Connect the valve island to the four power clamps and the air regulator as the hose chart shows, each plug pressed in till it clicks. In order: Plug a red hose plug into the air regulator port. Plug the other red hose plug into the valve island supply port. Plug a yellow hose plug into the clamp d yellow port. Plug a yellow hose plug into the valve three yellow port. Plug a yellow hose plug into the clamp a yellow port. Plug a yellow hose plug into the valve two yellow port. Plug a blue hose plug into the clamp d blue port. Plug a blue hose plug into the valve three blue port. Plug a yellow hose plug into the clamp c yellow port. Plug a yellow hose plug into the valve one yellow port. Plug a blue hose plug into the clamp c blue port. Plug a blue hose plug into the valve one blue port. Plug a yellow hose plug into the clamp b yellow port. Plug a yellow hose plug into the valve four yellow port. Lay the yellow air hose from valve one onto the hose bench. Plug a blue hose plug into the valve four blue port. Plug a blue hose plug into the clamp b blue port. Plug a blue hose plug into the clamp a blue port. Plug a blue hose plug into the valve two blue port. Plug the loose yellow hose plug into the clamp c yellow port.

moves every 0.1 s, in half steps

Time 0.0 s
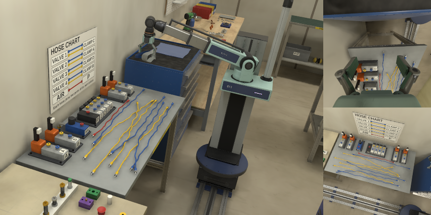C528 R492701822500600500596500471096e516651822

hold
B502500500
B506500500
B513500500
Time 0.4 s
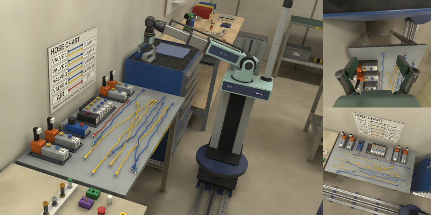C528 R491701821500600500596500471096e515651821

B520500500
B526500500
B532500500
B538500500
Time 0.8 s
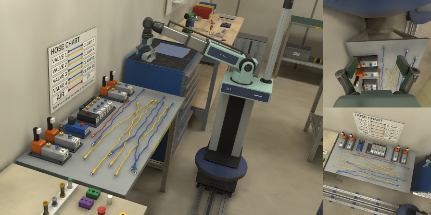C528 R488701810500600500596500471096e512651811

B543501500
B548501500
B553500500
B558500500
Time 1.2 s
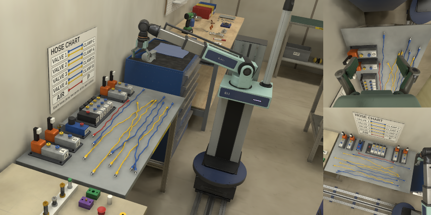C528 R481701789500600500596500471096e507651791

B562500500
B565500500
B568501500
B570501500
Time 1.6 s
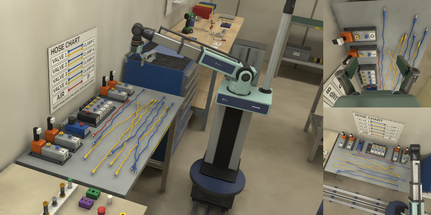C528 R473701762500600500596500471096e499651765

B572500500
B573500500
B574501500
B574501500
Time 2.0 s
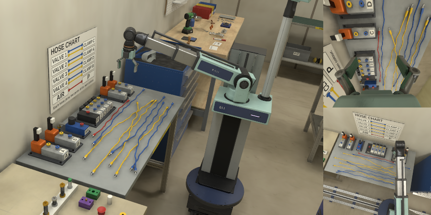C528 R464701731500600500596500471096e489651735

B574500500
B573500500
B571500500
B568500500
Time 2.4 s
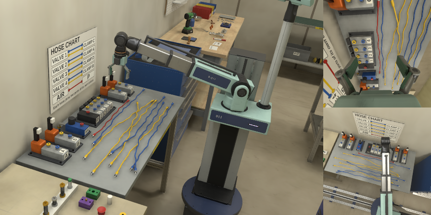C528 R455701701500600500596500471096e480651705

B566501500
B563501500
B559500500
B554500500
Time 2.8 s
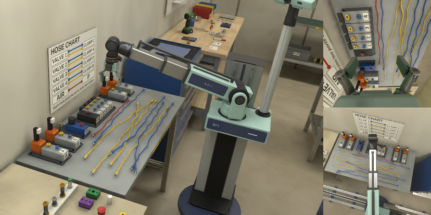C528 R447701676500600500596500471096e472651678

B550500500
B545500500
B540501500
B534501500
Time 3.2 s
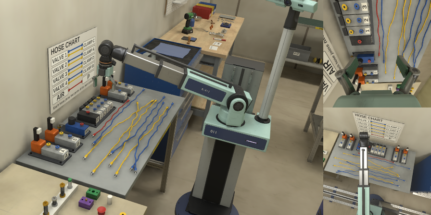C528 R442701658500600500596500471096e467651659

B528500500
B521500500
B515500500
B508500500
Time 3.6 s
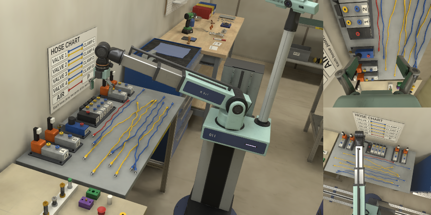C528 R440701650500600500596500471096e464651650

hold
hold
hold
hold
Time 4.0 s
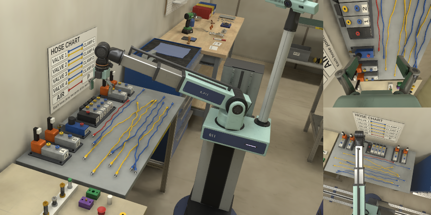C528 R440701650500600500596500471096e464651650

hold
hold
R500492500e500492500
R500478500e500478500
R500460500e500460500
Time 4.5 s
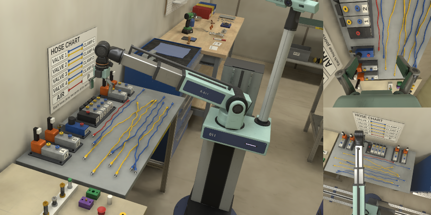C528 R440699650500600500596500471096e464649650

R500444500e500444500
R500432500e500432498
R500432500e500432498
R500436500e500436500
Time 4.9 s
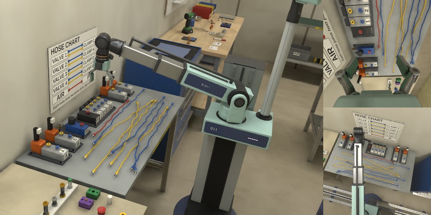C528 R440688650500600500596500471096e464639650

R500448500e500446500
R500462500e500460500
hold
hold
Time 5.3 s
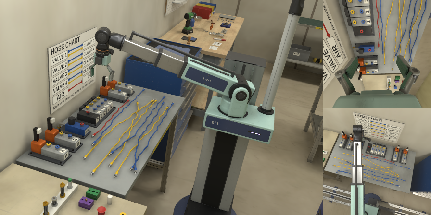C528 R440682650500600500596500471096e464632650

hold
hold
R502502500500502500460
R506508500498506500460
R516524497494518500460
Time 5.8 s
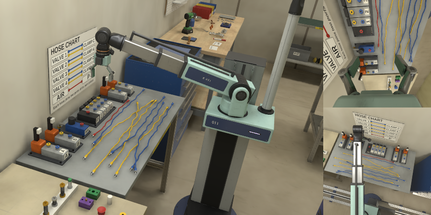C528 R440683650500600499595500469080e464632650

R526540497488530500460
R536558495484544499460
R544568493480554497470
R548570490480562495500
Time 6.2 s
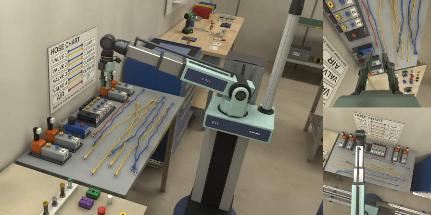C528 R446692649500600490584495446025e470640653

R548568488478564493500
R546562488478564491500
R544558489478564491500
R542554489478564489500
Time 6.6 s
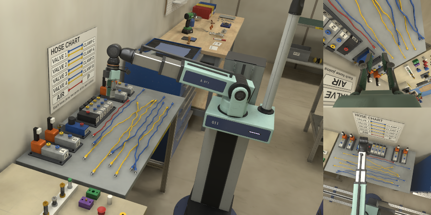C528 R454703647499598478558483421026e478650657

R540548487478564487500
R538544487475564485500
R536540487475562483500
R534536489475562481500
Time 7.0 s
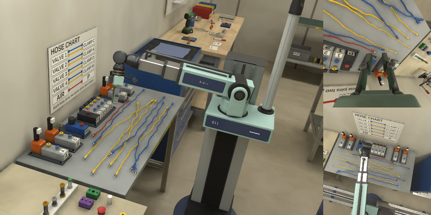C528 R460710645497594466524467409026e486659661

R532532489477562481500
R528530489477562479500
R528526489477560479500
R524524489475560477500
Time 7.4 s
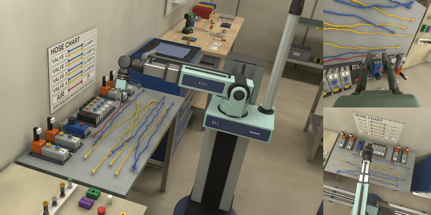C528 R465715643493589455487455412026e492665664

R522524489475558475500
R518522489475558475500
R516520491475558473500
R514520494475558473500
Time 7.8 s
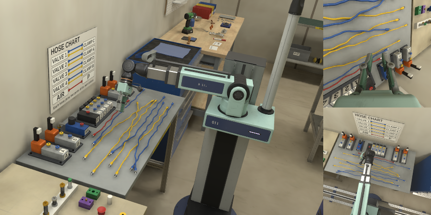C528 R468719641489583445452448429026e498671667

R512520494475558471500
R510522494473556469500
R508522496473554469500
R506524498473554469500
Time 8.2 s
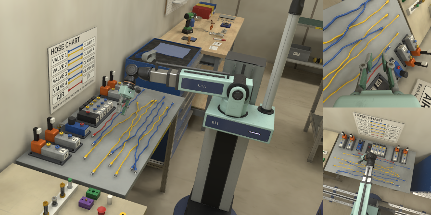C528 R469723640485577437425450457026e502677670

R504526500473554469500
R502528500471554467500
R500532502471552465500
R498534502471552465500
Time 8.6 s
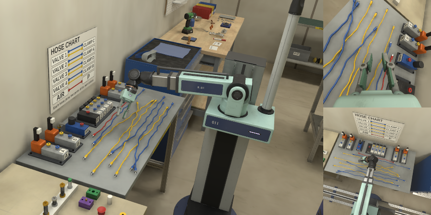C528 R470728640478569431408462491026e506684673

R496538504471550465500
R494538504471548465500
R492540508471546465500
R490540508473542469500
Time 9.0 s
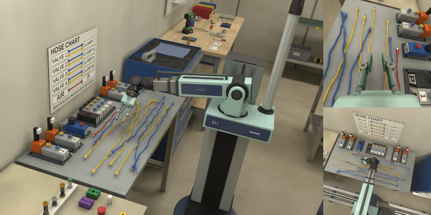C528 R469734641472562427404483522026e508693676

R490536508475538473500
R494530506481530479500
R496522506485522482500
R498514504
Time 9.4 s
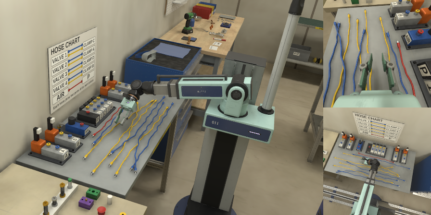C528 R468739642467558425408498539026e510700678

R498508502496506494500
hold
hold
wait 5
R490500498
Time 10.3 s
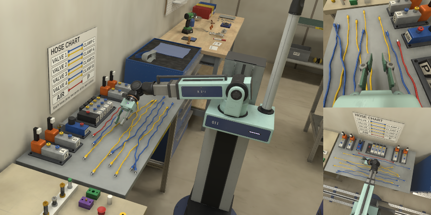C528 R467740642467557425409500541026e510701678

R478502495
R449508486500498500500
R425514478500496500500
R407518471500494500500
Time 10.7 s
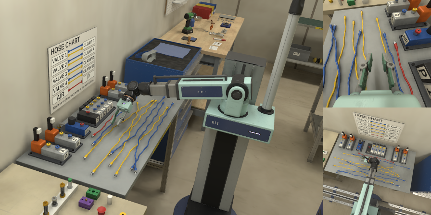C528 R461741641467557425408500540026e503702677

R399522469500492500500
R401528467500492500500
R405536467500494500500
R421544469500496500500
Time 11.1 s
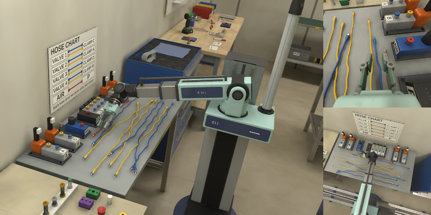C528 R444745635471558424407500536026e485706674

R441550472500496500500
R463548481
R482540489
R492526494
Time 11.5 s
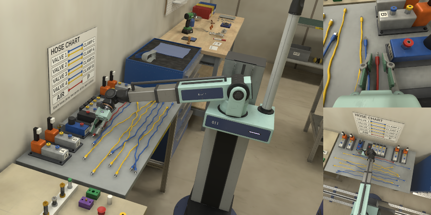C528 R436753632472558423406500534026e476713671

R498516498
hold
hold
hold
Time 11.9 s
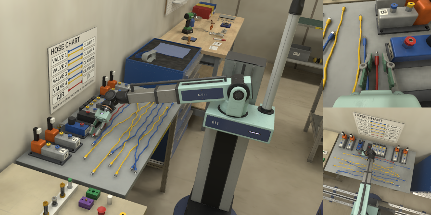C528 R436754631472557423406500534026e475715671

R500504500500500500490
R500504500500500500490
R500504500500500500490
R500504500502500500478
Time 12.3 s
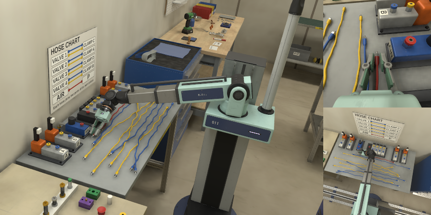C528 R436754631472557423406500534016e476715671

hold
hold
R498504500
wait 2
R498498500
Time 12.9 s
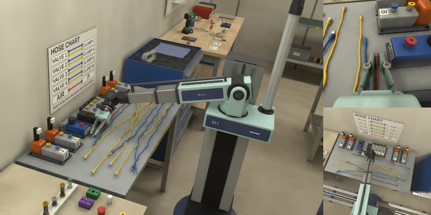C528 R436754631472557423406500534011e476715671

R498486500502498500500
R496456500508492498500
R498424498516484495500
R498404496526474493500
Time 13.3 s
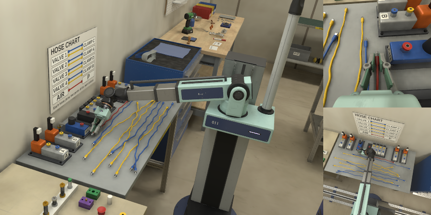C528 R436749631476560424405500530011e474708670

R500402494534464491500
R500410492538460491500
R502422492540458493500
R504434492542458497500
